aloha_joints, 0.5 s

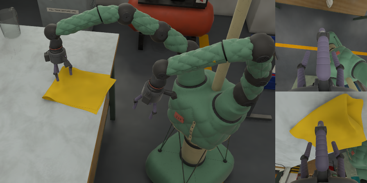R joints 31 42 -4 59 -9 75 29, 575 -532 893, 4 16 -99, -85 -51 -12, 75. L joints -34 18 2 110 -20 49 36, 442 -43 985, 16 -14 -98, -18 -98 11, 81. Torso joints 96. Camera 1048 569 2027, -46 -50 -73, -77 64 4
[-0.598, 0.320, 0.044, 1.923, -0.348, 0.861, 0.627, 0.79, 0.540, 0.742, -0.074, 1.031, -0.150, 1.307, 0.508, 0.73, 0.096]

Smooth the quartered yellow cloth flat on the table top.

[-0.748, 0.589, 0.075, 1.670, -0.362, 0.754, 0.725, 0.74, 0.564, 0.673, -0.052, 1.111, -0.029, 1.300, 0.774, 0.70, 0.096]
